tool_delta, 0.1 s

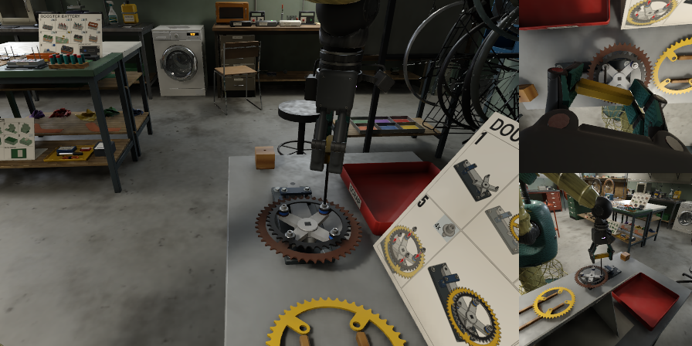R 123 253 529, 0 100 1, -28 1 -96, 79. Base. Camera 1312, 0 48 87, 100 0 0

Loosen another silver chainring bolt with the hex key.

R500499500500500490490
